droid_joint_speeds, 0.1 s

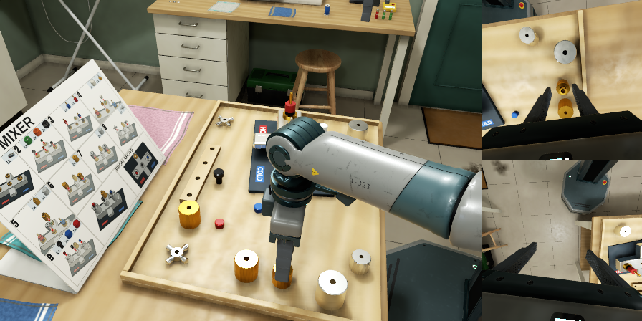R joints 85 43 -58 124 -77 115 -97, 476 -214 264, 0 0 -100, 0 100 0, 128. L joints 83 90 -92 109 87 -81 31, 431 593 69, 0 0 -100, -21 98 0, 54. Torso joints 750. Base. Camera 300 1063 687, 33 -71 -63, -91 -42 0

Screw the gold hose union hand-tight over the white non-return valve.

[0.00, 0.00, 0.00, 0.00, 0.00, 0.00, 0.00, 0.00, -0.16, -0.07, -0.08, -0.09, -0.07, 0.23, -0.01, 0.58, 0.000, 0.000, 0.000, 0.00]
